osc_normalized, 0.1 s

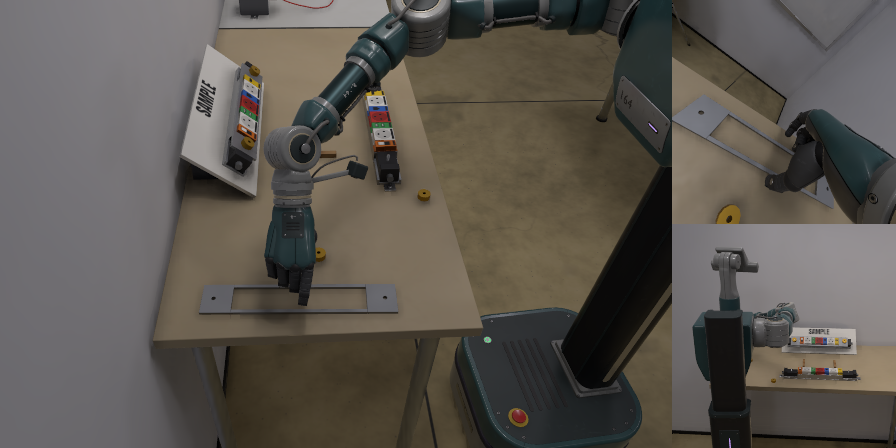R 631 78 43, 0 1 -100, 12 99 1, 45, tips 15 4 125, 15 84 119, 6 44 74, -10 41 66, -21 39 60. Base. Camera 670 647 744, -11 -70 -70, -99 14 2

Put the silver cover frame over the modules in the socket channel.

[0.000, -0.007, -0.049, 0.000, 0.000, 0.000, 0.13, 0.001, 0.026, -0.033, -0.001, -0.002, -0.009, 0.000, 0.000, 0.000, 0.000, 0.000, 0.000, 0.000, 0.000, 0.000, 0.000, 0.000, 0.000]
